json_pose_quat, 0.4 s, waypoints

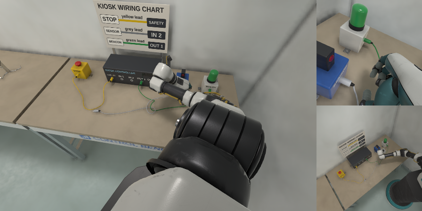R 248 -645 82, 11 -28 -95, -92 -39 1, 15, tips 17 26 106, 17 68 107, 6 43 72, -10 40 62, -21 39 57. Base. Head -57 53. Camera 31 -68 727, 33 -50 -80, -84 -55 0
{"arm": {"position": [0.248, -0.645, 0.082], "rotation": [0.086, 0.826, -0.543, 0.125], "gripper": 0.015, "thumb": [0.017, 0.026, 0.106], "index": [0.017, 0.068, 0.107], "middle": [0.006, 0.043, 0.072], "ring": [-0.010, 0.040, 0.062], "little": [-0.021, 0.039, 0.057]}, "base": [0.000, 0.000, 0.000], "head": [-0.988, 0.925]}

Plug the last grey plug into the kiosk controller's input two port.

{"arm": {"position": [0.244, -0.635, 0.084], "rotation": [0.084, 0.826, -0.544, 0.121], "index": [0.018, 0.068, 0.107], "middle": [0.006, 0.043, 0.073], "ring": [-0.010, 0.040, 0.066], "little": [-0.021, 0.039, 0.059]}}
